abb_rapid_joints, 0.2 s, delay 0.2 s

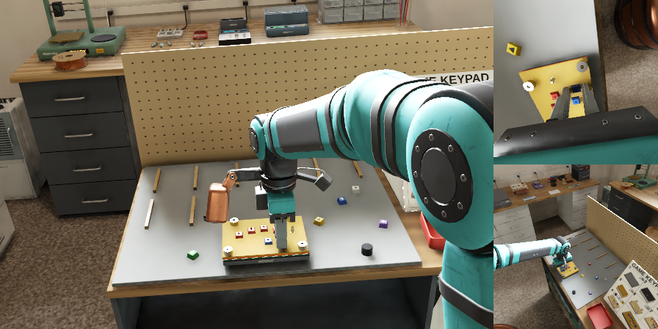R joints 7 9 108 0 63 -75, 700 -81 788, 0 1 -100, -92 38 1, 23. Base. Camera -30 287 1412, 81 -34 -49, -42 -91 -6
MoveAbsJ [7.3,8.5,108.3,0.3,63.2,-75.1], vmax, fine, tool0;
g_MoveTo 22.7;
Set_base [0.0,0.0,0.0];

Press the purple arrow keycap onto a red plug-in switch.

MoveAbsJ [7.4,8.0,108.0,0.3,63.4,-74.4], vmax, fine, tool0;
g_MoveTo 22.3;
Set_base [0.1,0.0,0.0];
